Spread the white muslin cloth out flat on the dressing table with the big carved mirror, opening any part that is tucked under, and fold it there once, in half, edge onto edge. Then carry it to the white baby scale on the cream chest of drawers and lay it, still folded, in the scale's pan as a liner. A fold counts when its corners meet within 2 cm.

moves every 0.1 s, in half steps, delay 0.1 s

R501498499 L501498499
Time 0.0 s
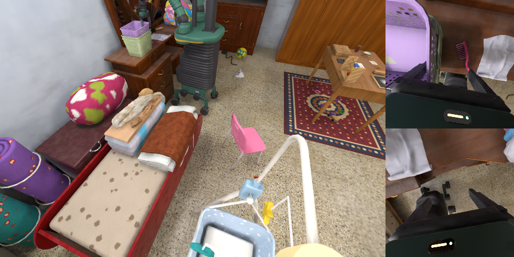C550 R453669823500600500541500591110e497544790 L372656742500600500541500591110e435556707

R501494499 L501492499
R501482499e499486501 L501482499e499486501
R501466499e499470501 L501468499e499470501
R501454499e499458501 L501454499e499460501
R503446497e503456497 L503444497e501456499
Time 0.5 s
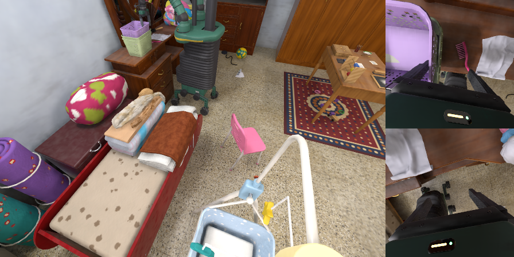C550 R453664823500600500541500591110e497541790 L372652742500600500541500591110e435553707

R501444499e504456496 L501444499e501456499
R501452499e500458500 L501452499e499458501
R501456499e497458503 L501458499e496460501
R501458499e497458503 L501458499e497458500
R501454499e499458501 L501454499e499458501
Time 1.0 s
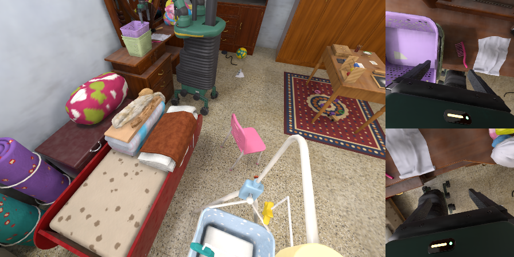C550 R453652823500600500541500591110e498530789 L372639742500600500541500591110e435541707

R501454499e497458500 L501452499e499458501
R501456499e496458501 L501454499e499458501
R501456499e497458503 L501456499e497460500
R501458499e497460503 L501460499e496460501
R501468499e491462505 L501468499e494462503
